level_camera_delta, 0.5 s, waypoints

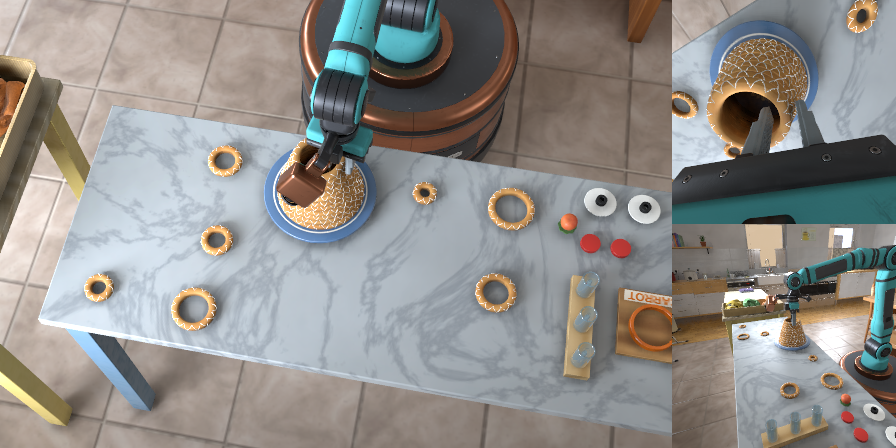R -1 1465 829, 0 100 0, 93 0 -37, 30. Camera 1620, -1 90 43, 100 1 0

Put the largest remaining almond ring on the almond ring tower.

R519460499500500500580
